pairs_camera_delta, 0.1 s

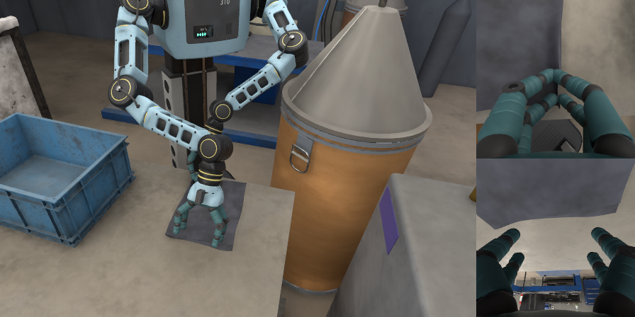R -98 188 765, -20 97 16, 94 24 -24, 88, tips 18 -52 131, 19 52 131, -19 52 131, -19 -52 131. L -136 53 976, -37 91 15, -93 -37 -5, 0, tips 19 2 131, 19 -7 133, -19 -5 131, -19 11 131. Camera 1386, 5 -80 -60

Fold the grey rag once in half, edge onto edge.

R: position x=-2 y=+17 z=+12 rotation rx=+0.1 ry=-0.2 rz=+0.3 grip=-1 thumb thumb_x=+0 thumb_y=+0 thumb_z=+0 index index_x=+0 index_y=+0 index_z=+0 middle middle_x=+0 middle_y=+0 middle_z=+0 ring ring_x=+0 ring_y=+0 ring_z=+0 | L: position x=+0 y=+0 z=+0 thumb thumb_x=+0 thumb_y=-30 thumb_z=-23 index index_x=+0 index_y=+43 index_z=-38 middle middle_x=+0 middle_y=+41 middle_z=-37 ring ring_x=+0 ring_y=-43 ring_z=-34
